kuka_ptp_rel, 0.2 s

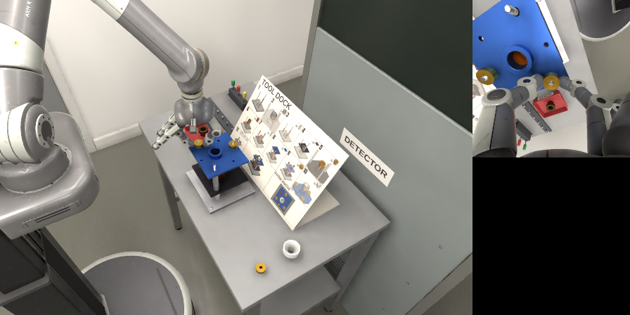R joints -64 51 -63 128 54 56 148, 467 78 1000, 0 0 -100, -88 47 0, 22, tips 0 -24 176, 30 126 155, 0 21 178, -30 120 161. Torso joints 914. Base. Camera 211 -651 1792, 31 58 -75, 88 -48 -1

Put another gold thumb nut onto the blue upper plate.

PTP_REL {A1 0.71, A2 -1.60, A3 0.83, A4 -0.07, A5 -1.66, A6 -1.22, A7 -5.35}
GRIP(7.9)
SET_thumb({thumb_x 0.0, thumb_y -3.6, thumb_z 1.1})
SET_middle({middle_x 0.0, middle_y 6.4, middle_z 2.2})
SET_ring({ring_x 0.0, ring_y -2.5, ring_z 2.4})
